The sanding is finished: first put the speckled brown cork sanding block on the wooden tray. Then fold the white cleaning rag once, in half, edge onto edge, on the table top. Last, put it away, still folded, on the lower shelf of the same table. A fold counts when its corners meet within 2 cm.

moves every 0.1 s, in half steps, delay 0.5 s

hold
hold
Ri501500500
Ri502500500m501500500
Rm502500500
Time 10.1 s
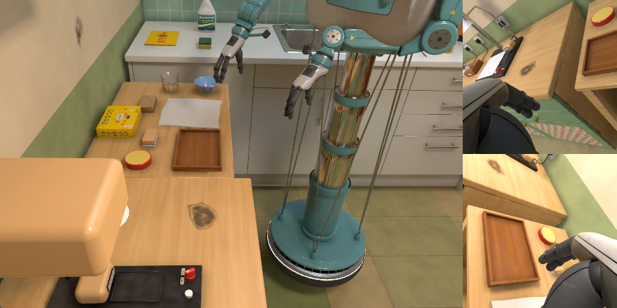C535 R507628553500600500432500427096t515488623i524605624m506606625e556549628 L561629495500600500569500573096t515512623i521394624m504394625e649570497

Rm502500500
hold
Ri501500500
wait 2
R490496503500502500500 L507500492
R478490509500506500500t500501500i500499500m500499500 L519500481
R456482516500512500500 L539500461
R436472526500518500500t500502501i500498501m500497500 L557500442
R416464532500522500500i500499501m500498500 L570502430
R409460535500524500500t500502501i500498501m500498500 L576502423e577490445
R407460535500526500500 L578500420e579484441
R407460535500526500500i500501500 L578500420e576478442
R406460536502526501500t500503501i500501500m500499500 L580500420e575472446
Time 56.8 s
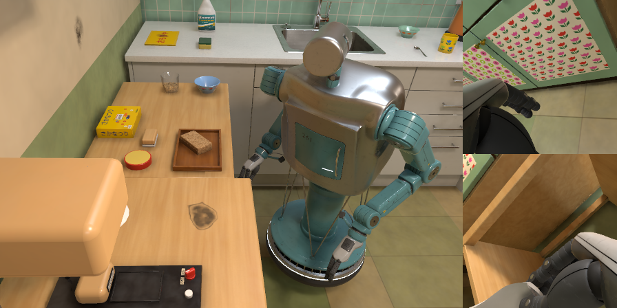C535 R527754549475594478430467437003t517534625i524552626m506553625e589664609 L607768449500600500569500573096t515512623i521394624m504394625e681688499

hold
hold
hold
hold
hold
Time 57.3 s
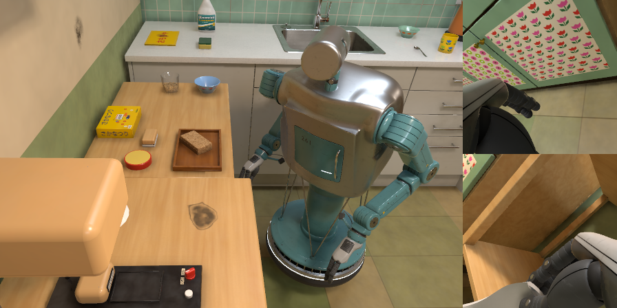C535 R527754549474594478430466437003t517534625i524552626m506553625e589664609 L607768449500600500569500573096t515512623i521394624m504394625e680689499

hold
hold
hold
hold
hold
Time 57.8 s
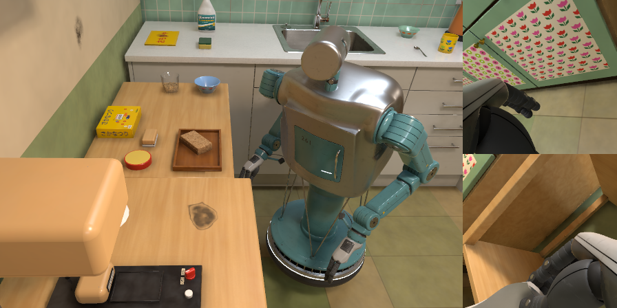C535 R527754549474594478430466437003t517534625i524552626m506553625e589664609 L607768449500600500569500573096t515512623i521394624m504394625e680689499

hold
hold
hold
hold
hold
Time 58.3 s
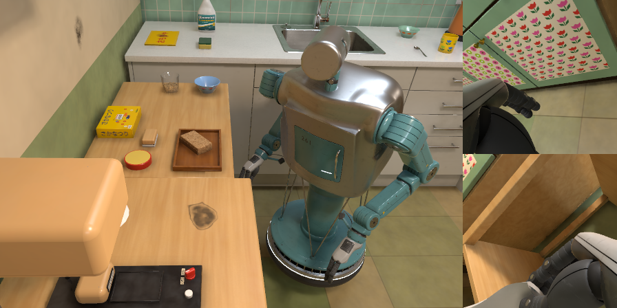C535 R527754549474594478430466437003t517534625i524552626m506553625e589664609 L607768449500600500569500573096t515512623i521394624m504394625e680689499

hold
hold
hold
hold
hold
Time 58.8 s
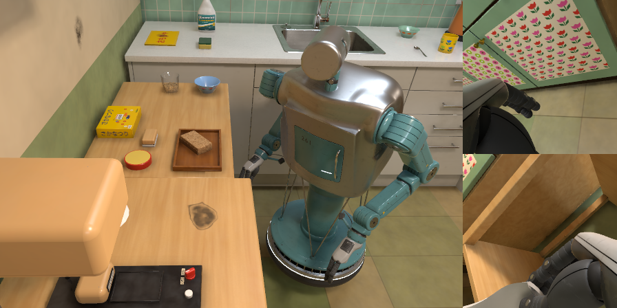C535 R527754549474594478430466437003t517534625i524552626m506553625e589664609 L607768449500600500569500573096t515512623i521394624m504394625e680689499

hold
hold
hold
hold
hold
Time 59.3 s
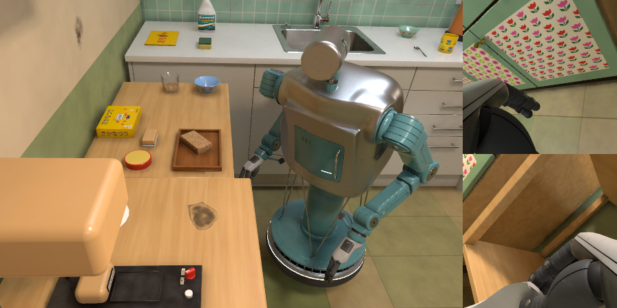C535 R527754549474594478430466437003t517534625i524552626m506553625e589664609 L607768449500600500569500573096t515512623i521394624m504394625e680689499

R491488495497500501500
R478472490495502502500
R459458483494504506500
R445450476493506508500
R429458468492508510500
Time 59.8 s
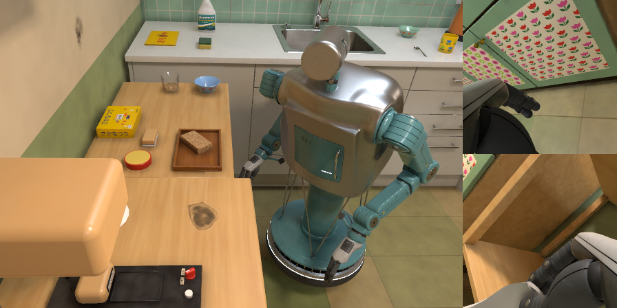C535 R527754549474594478430466437003t517534625i524552626m506553625e589664609 L607768449500600500569500573096t515512623i521394624m504394625e680689499

R415474465492508510500
R407486462492508510500
R405490462495508509500
R405492462495508509500
R406494460495508509500
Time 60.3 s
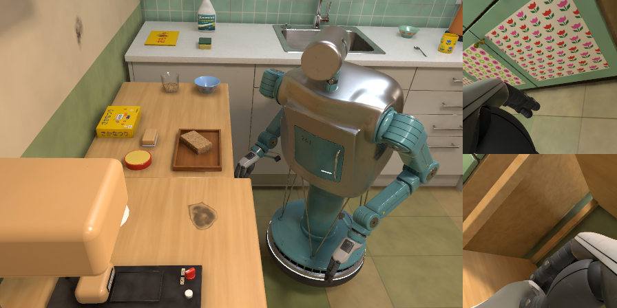C535 R518745544469592474429460441003t517534625i524552626m506553625e589666608 L607768449500600500569500573096t515512623i521394624m504394625e680689499

R408494461495508509500
R407494462495508507500
R407498462495506507500
R406500460495506507500
R406502460495506507500
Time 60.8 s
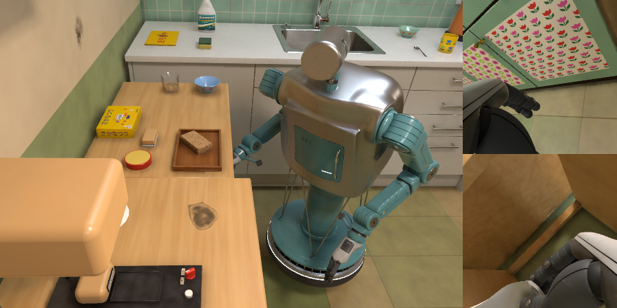C535 R495742535461588472429452448003t517534625i524552626m506553625e583682601 L607768449500600500569500573096t515512623i521394624m504394625e680689499

R406502460497506508500
R405504462498506506500
R406504460498506506500
R408506461496506505500
R408506461496506505500
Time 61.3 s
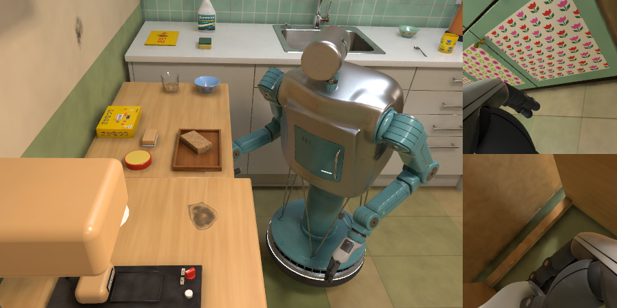C535 R470741525454584470430445455003t517534625i524552626m506553625e568699588 L607768449500600500569500573096t515512623i521394624m504394625e680689499

R408504461498506506500
R408504461498506506500
R419508466498504506500
R435514473498504506500
R469526487
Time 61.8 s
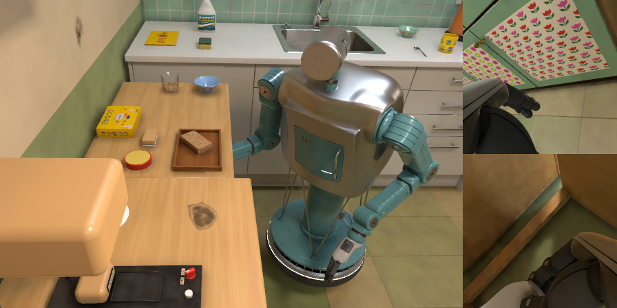C535 R442742513448580470430440461003t516534625i524552626m506553626e544709571 L607768449500600500569500573096t515512623i521394624m504394625e680689499

R500536500
R519540511
R529538515
R536536519
R539532521
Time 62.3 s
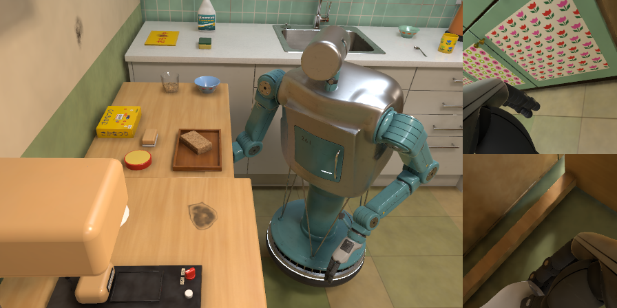C535 R423744505443577471432436465003t516534625i524552626m506553626e528708561 L607768449500600500569500573096t515512623i521394624m504394625e680689499

R541530521
R544528520
R546530521
R543532522501500498500
R543536522
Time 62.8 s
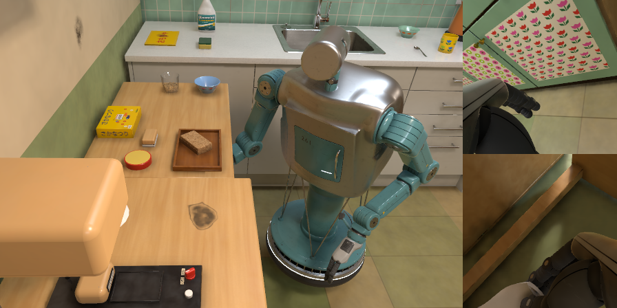C535 R428754508443577471432436466003t516534625i524552626m506553626e531709563 L607768449500600500569500573096t515512623i521394624m504394625e680689499

R545540523501500498500
R545542523501500496500
R542542524501500496500
R543542522501500496500
R545544523501500496500
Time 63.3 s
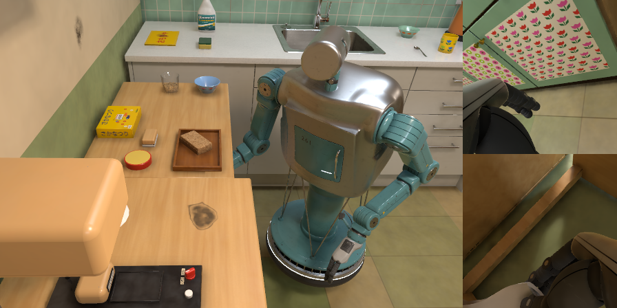C535 R439762514443577471431436465003t516534625i524552626m506553626e540709568 L607768449500600500569500573096t515512623i521394624m504394625e680689499

R543542522504500495500
R543542522504500495500
R543540522503500492500
R541538521503500491500
R541536521505500491500
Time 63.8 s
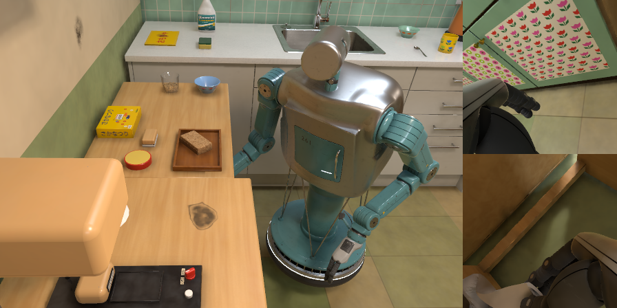C535 R451774520445579472429439465003t516534625i524552626m506553626e545709571 L607768449500600500569500573096t515512623i521394624m504394625e680689499

R540534519506500489500
R539532521507500488500
R539530521507500488500
R539530521507500488500
R537530520507500488500
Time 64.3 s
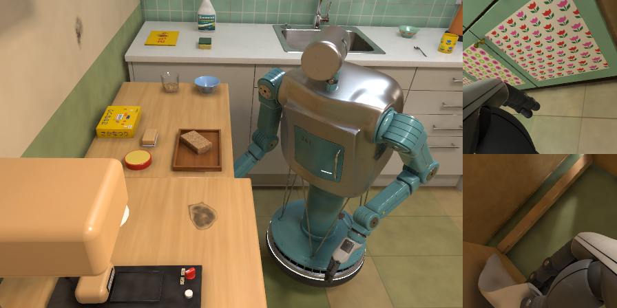C535 R462784525450583475426444463003t516534625i524552626m506553626e549709573 L607768449500600500569500573096t515512623i521394624m504394625e680689499

R533528516503500491500
R524522511502500494500
R512514507
hold
hold
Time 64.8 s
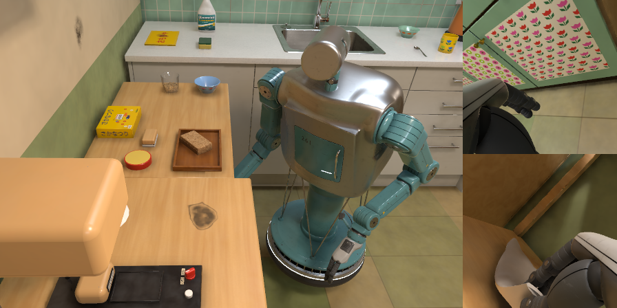C535 R472792530458588479421453460004t516534625i524552626m506553625e552708574 L607768449500600500569500573096t515512623i521394624m504394625e680689499

hold
Re494498506
Re487496512
Re483494517
Re480494520
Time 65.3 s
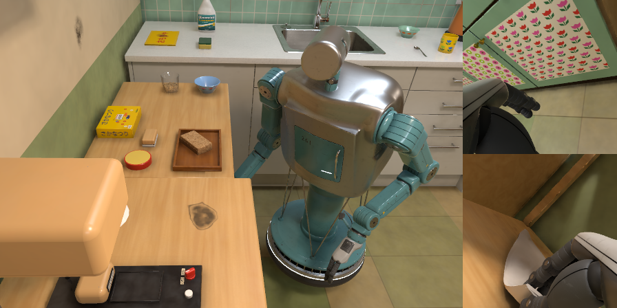C535 R478797533463591481419458459004t516533625i524552626m506553625e553708574 L607768449500600500569500573096t515512623i521394624m504394625e680689499

Re477494522
Re475494521
Re472492520
Re468492518
Re466490518
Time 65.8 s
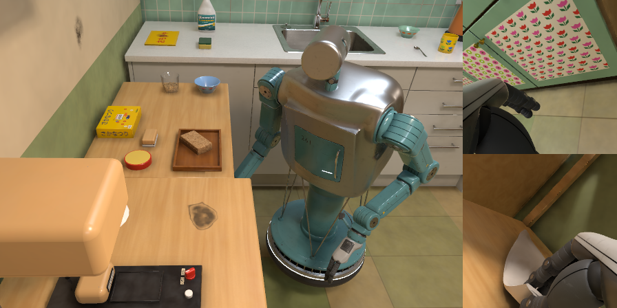C535 R478797533462591481419458459004t516533625i524552626m506553625e551707577 L607768449500600500569500573096t515512623i521394624m504394625e680689499

Re463490514
R500500500500502500500e473494510
R500500500500506500500e494500500
R503500499500514500500e516506491
R503500499500522500500
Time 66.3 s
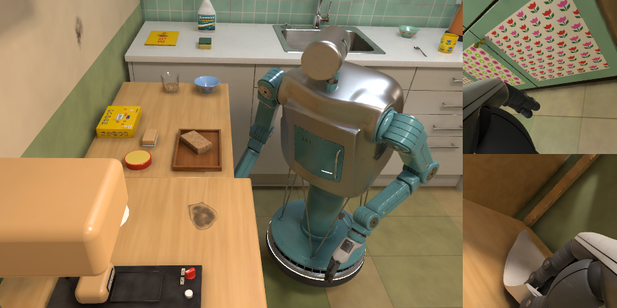C535 R478797533462591481419458459004t516533625i524552626m506553625e543705583 L607768449500600500569500573096t515512623i521394624m504394625e680689499

R503502499500528500500
R503502499500530500500
R503502499500526500500
R502502501500518500500
R502500501500510500500
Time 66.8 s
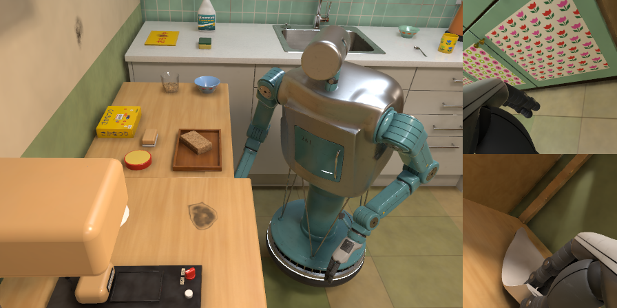C535 R478797533461591485416458467004t516533625i524552626m506553625e542705582 L607768449500600500569500573096t515512623i521394624m504394625e680689499

hold
R500500500500502500500
hold
hold
R512500507
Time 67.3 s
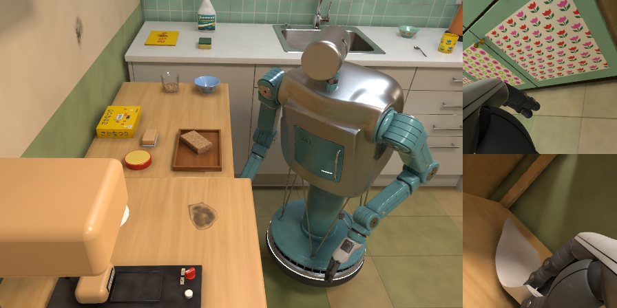C535 R478797533458591492411458484004t515533625i524551626m506553625e549707576 L607768449500600500569500573096t515512623i521394624m504394625e680689499

R523500513
R531502515
R528500512
R518500509
hold
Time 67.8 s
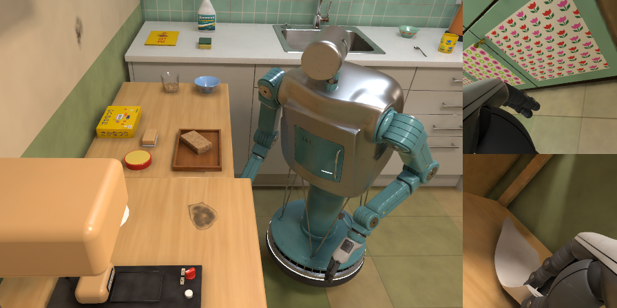C535 R479797534458591493411458485004t515533625i524551626m506553625e549707576 L607768449500600500569500573096t515512623i521394624m504394625e680689499

hold
hold
Rt501514496i498495498m500497498
Rt501504498i500504500m500505500
Rt500494499i500514500m500514500
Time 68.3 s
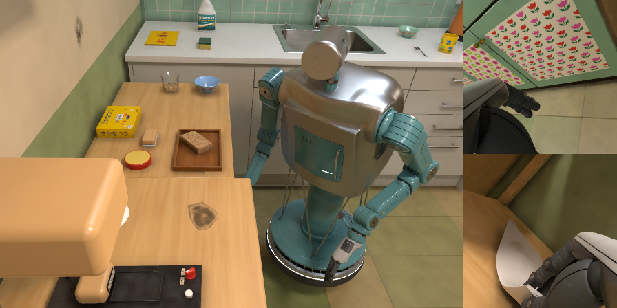C535 R484797536458591493411458485004t515533625i524551626m506553625e553706579 L607768449500600500569500573096t515512623i521394624m504394625e680689499

Rt500489499i500516500m500515500
Rt500488500i500516499m500512500
Rt500494500i500508499m500505500
Ri500502499
hold
R508498503i500500501
R521494507i500501500
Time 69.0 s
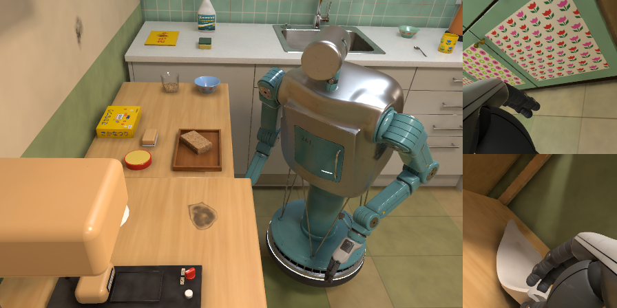C535 R484797536458591493411458485028t515525624i524568626m506569625e553706579 L607768449500600500569500573096t515512623i521394624m504394625e680689499

R534490512500498500500t500499500i500501500m500501500
R541488515
R543484517500498500500t500498500i500502500m500502500e525482532
R540478519501498498500t500498500m500502500e517478540
R532464522501498492500t500494500i500505500m500506500e519468554
R520444526503498486500t500494500i500506500m500506500e531458562
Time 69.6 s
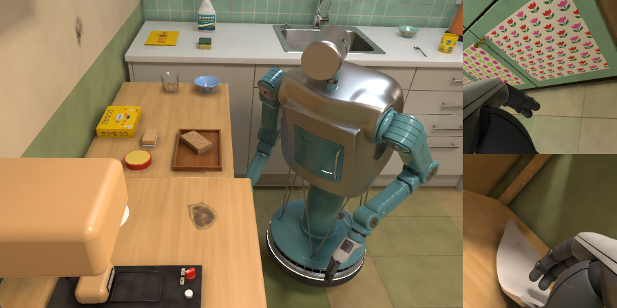C535 R487796537458591492411458485032t515523624i524571625m506570625e556705581 L607768449500600500569500573096t515512623i521394624m504394625e680689499

R507424532505498481500e533448567
R499412533506498479500t500492500i500508500m500507500e516440574
R497410533504496478500t500496500i500504500m500504500
R498414529504496478500t500492500i500507500m500508500
R500428523503498480500t500497500i500502500m500503500
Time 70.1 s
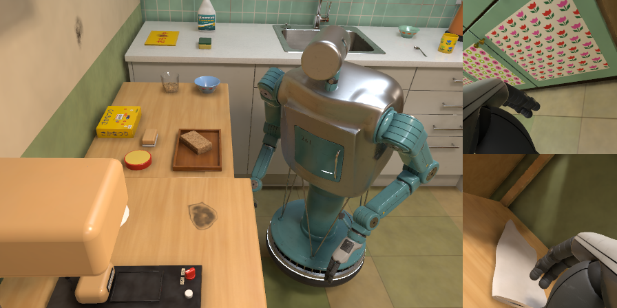C535 R497789543462592492409462483041t515519624i524575625m506575625e562698593 L607768449500600500569500573096t515512623i521394624m504394625e680689499

R500448517503498486500t500492500i500507500m500507500
R500470511503498492500t500493500i500507500m500507500
hold
R499498502
hold
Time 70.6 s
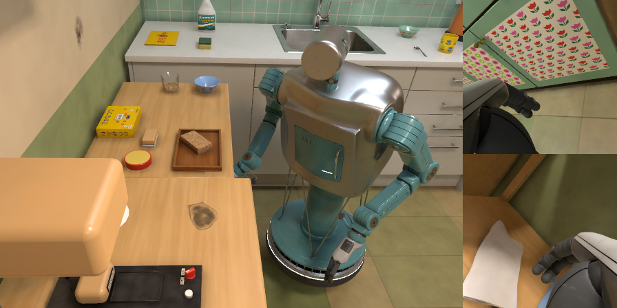C535 R498769551479598495404479479057t515511624i524583625m506583625e561684609 L607768449500600500569500573096t515512623i521394624m504394625e680689499

hold
R496502501503498503500
R490504503506494506500
R483506505513490511500
R476508506519486518500
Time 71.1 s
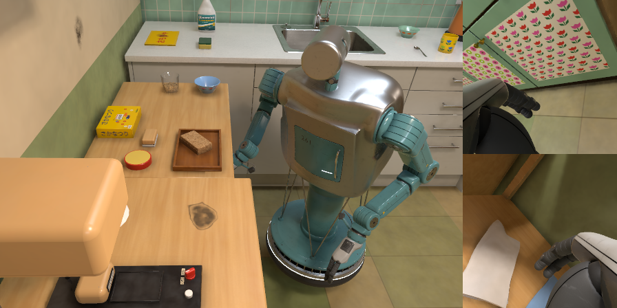C535 R498762553486599497403486478074t515502624i524591625m506592625e555677616 L607768449500600500569500573096t515512623i521394624m504394625e680689499

R472510507522482521500e500518487
R473512510524482521500
R473510510524482521500
R474510508524482521500
R474510508524482521500
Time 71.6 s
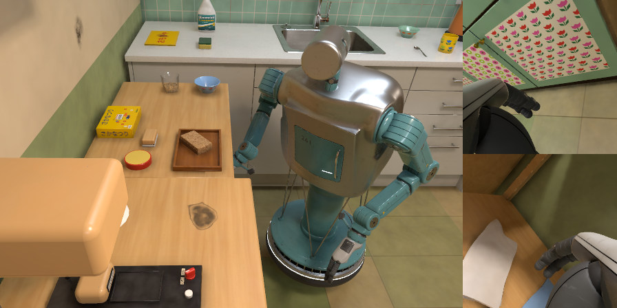C535 R495763554478597504407480470074t515502624i524591625m506592625e554679614 L607768449500600500569500573096t515512623i521394624m504394625e680689499

R476512508524480521500
R476512508524480521500
R475510510522482523500
R475510510522482523500
R475512510524482521500
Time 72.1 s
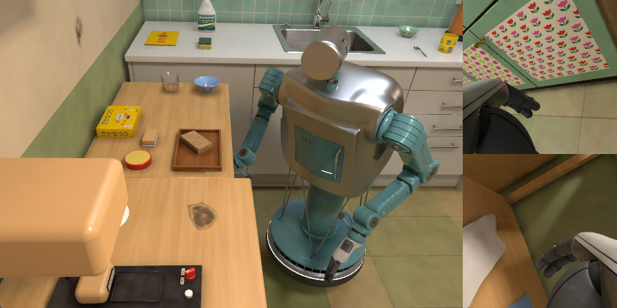C535 R487765557458588520418472450074t515502624i524591625m506592625e553683611 L607768449500600500569500573096t515512623i521394624m504394625e680689499

R473512510524482521500
R476512508524480521500
R477512511524480521500
R475512510524482521500
R475512510524482521500
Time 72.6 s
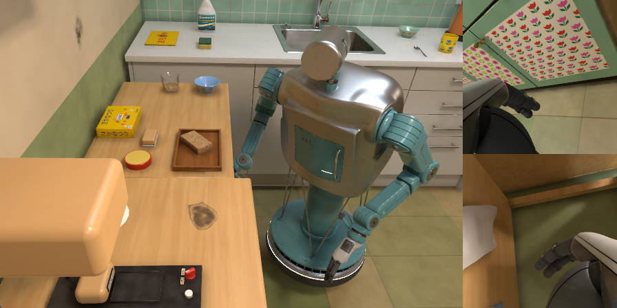C535 R480768560437573528435470431074t515502624i524591625m506592625e549687609 L607768449500600500569500573096t515512623i521394624m504394625e680689499

R474512512524482521500
R473512511522482521500
R473514511522482521500
R473514511524482521500
R472514513524482521500
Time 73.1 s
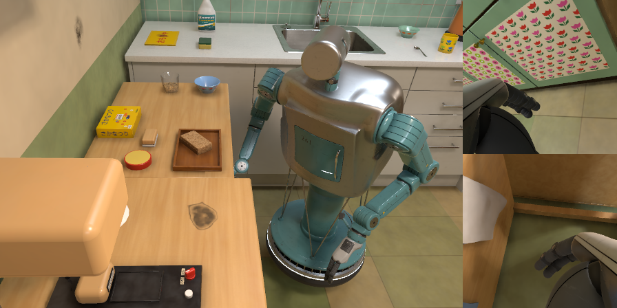C535 R473770562421554530452475416074t515502624i524591625m506592625e545689606 L607768449500600500569500573096t515512623i521394624m504394625e680689499

R472514513524482521500
R469514514524482521500
R469512514523482519500
R472512513521484518500
R480510510516488514500
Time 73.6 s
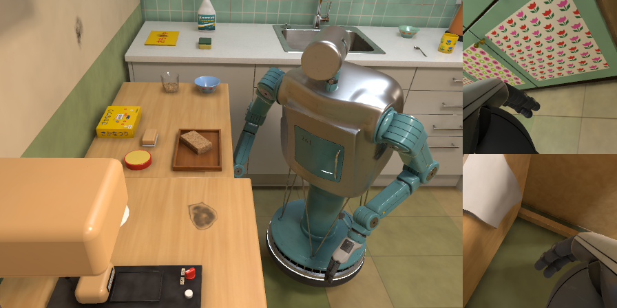C535 R465772566407528523473489404074t515502624i524591625m506592625e537694599 L607768449500600500569500573096t515512623i521394624m504394625e680689499

R485508505512492508500
hold
hold
hold
hold
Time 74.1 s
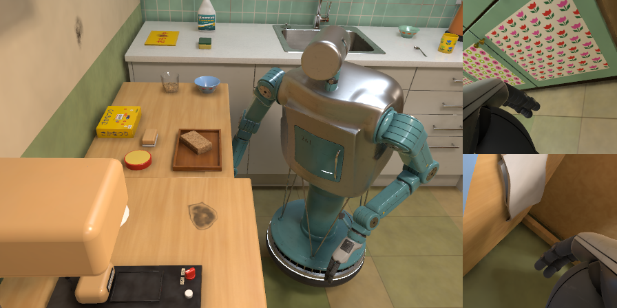C535 R457775569401508512488504401074t515502624i524591625m506592625e530700589 L607768449500600500569500573096t515512623i521394624m504394625e680689499

R503498499494502500500
R505494498488504498500m500499500
R508490494479506493500
R512488491472508490500t501501500i500499500
R517486489468508489500
R516486491464508487500
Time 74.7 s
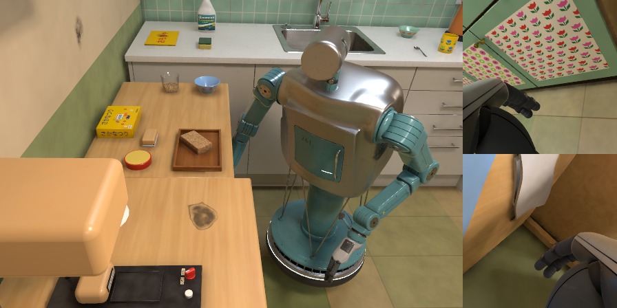C535 R456775569401506511490506401074t515502624i524591625m506592625e529700587 L607768449500600500569500573096t515512623i521394624m504394625e680689499

R514484490464508487500m500499500
R514486490464510487500t500501500i500499500
R514486490464510487500e507492515
R516486491464508489500t500501500
R513486492465508490500m500499500
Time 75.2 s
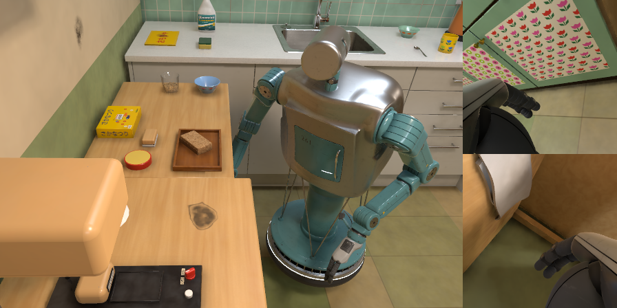C535 R459773567402515514484487402073t515503624i524591625m506591625e532699591 L607768449500600500569500573096t515512623i521394624m504394625e680689499

R513486492466510488500t500501500i500499500
R513486492464510487500m500499500
R513486492464510487500t500501500
R513488492466508488500m500499500
R513488492465508490500t500501500i500499500
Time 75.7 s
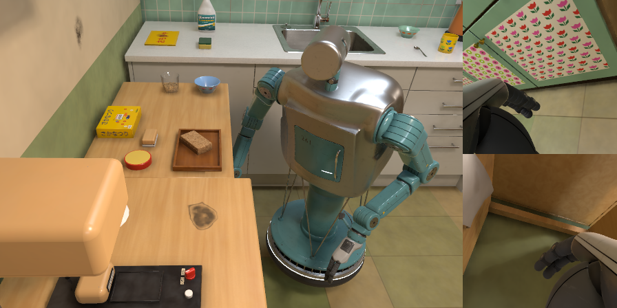C535 R463770565407533514472456414071t515504624i524590625m506590625e535696597 L607768449500600500569500573096t515512623i521394624m504394625e680689499

R513486492464510489500m500499500
R513486492464510487500t500501500
R515488493464508487500i500499500m500499500
R513488492464508487500t500501500e505492510
R513486492466510488500m500499500e505492510
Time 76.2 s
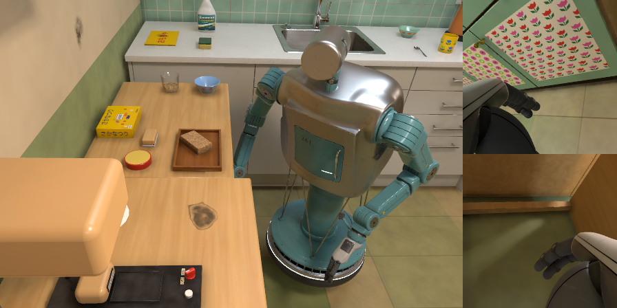C535 R467767562412547509459436435070t515504624i524589625m506589625e539694600 L607768449500600500569500573096t515512623i521394624m504394625e680689499

R513486492466510488500t500501500i500499500
R515488493465508490500m500499500
R513488492467508490500
R510490495476506491500
R508494496485504495500
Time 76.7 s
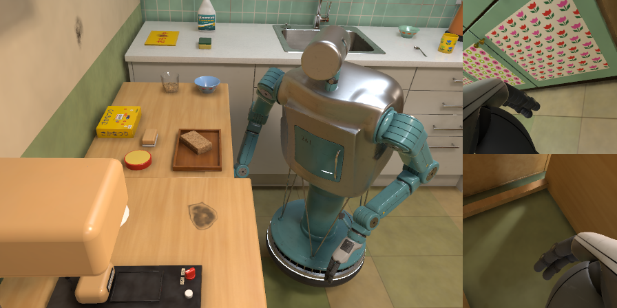C535 R471764560419559499446425462067t515505624i524588625m506588625e541692603 L607768449500600500569500573096t515512623i521394624m504394625e680689499

R503498497492502497500
hold
hold
hold
R501500496498498499500
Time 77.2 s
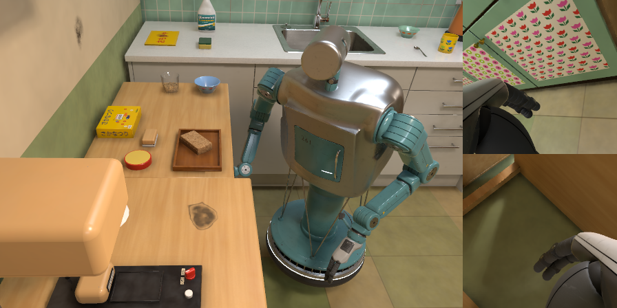C535 R475761558424564488437423487066t515506624i524587625m506587625e544691605 L607768449500600500569500573096t515512623i521394624m504394625e680689499

R504500482494494498500
R507498462491488495500e512504496
R512498443488480492500e521506495
R517496428485474488500e526508492
R523494417484470486500e529508491
R527492412485468484500e532508488
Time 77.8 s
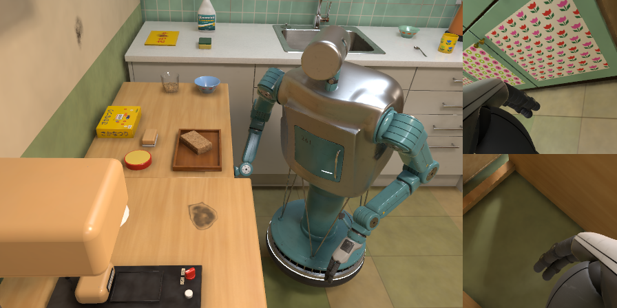C535 R475761557425565485436424489066t515506624i524587625m506587625e544691605 L607768449500600500569500573096t515512623i521394624m504394625e680689499

R533492414488466481500e536508488
R535492421493464478500e539506486
R534496434500466477500e541506485
R532504452509472476500e542506483
R528512474518478474500e543506481
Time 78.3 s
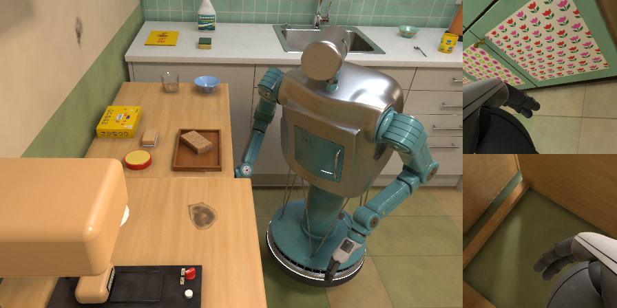C535 R480760538437568463432429484066t515506624i524587625m506587625e551693602 L607768449500600500569500573096t515512623i521394624m504394625e680689499

R522518497524486475500e543502481
R516524521528496474500e541502481
R511526540533504474500e541500481
R506524555537510475500e539500480
R504520567535516479500e535498481
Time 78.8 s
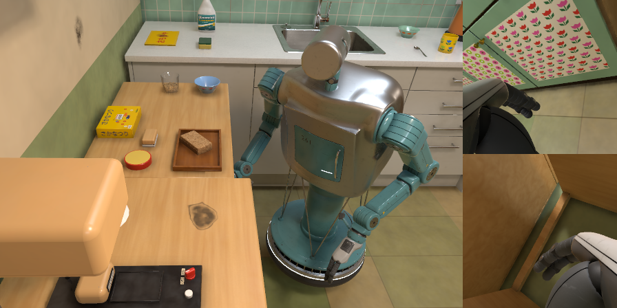C535 R489760521462577449426441467066t515506624i524587625m506587625e560694598 L607768449500600500569500573096t515512623i521394624m504394625e680689499

R504516572535518481500e531498484
R505512570529520483500e527498484
R502506558524518487500e522500487
R503502544517514493500e516498491
R503502527512508496500
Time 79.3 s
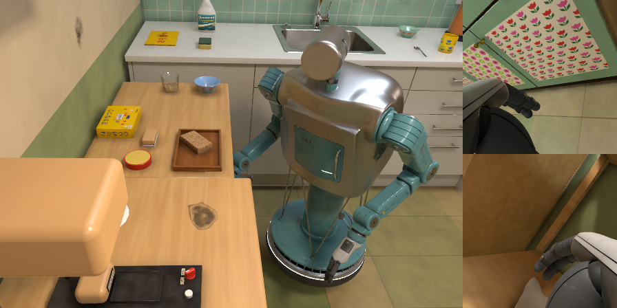C535 R493766528484594471416471453066t515506624i524587625m506587625e571695593 L607768449500600500569500573096t515512623i521394624m504394625e680689499

R500500511505504498500
hold
hold
hold
R497514497t500503500i500498500m500499500e489504502
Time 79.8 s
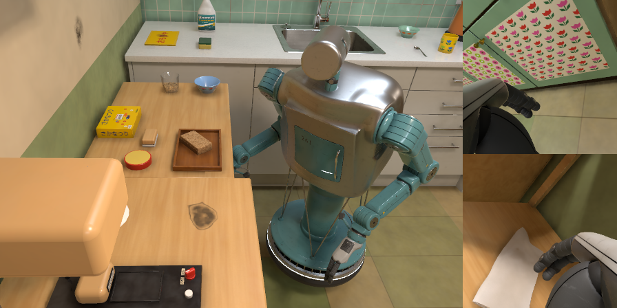C535 R495769546495600497407494464066t515506624i524587625m506587625e577694590 L607768449500600500569500573096t515512623i521394624m504394625e680689499

R494528494501500498500t500507500i500496500m500497500e473510503
R490546488502498494500t500504500m500496500e456516505
R486558485503498492500t500504500e443520505
R483566483505498493500t500501500i500498500e434522500
R483568483505498493500t500504500i500495500m500495500e434522495
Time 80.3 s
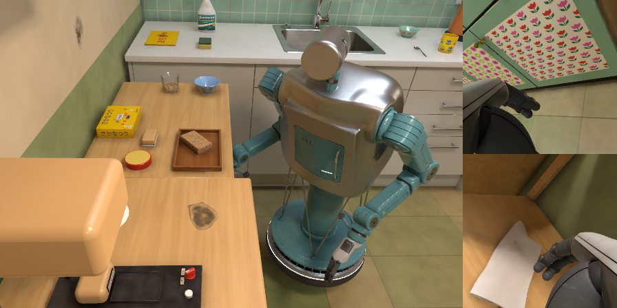C535 R495770547496600498407495465065t515507624i524587625m506587625e577694590 L607768449500600500569500573096t515512623i521394624m504394625e680689499

R485564484502498494500t500504500i500495500e440520489
R486558486502500494500i500496500m500495500e452520479
R491544490501500496500t500504500m500498500
R496532494t499501500m500499500
R501526498501500498500t500502500i500498500m500498500
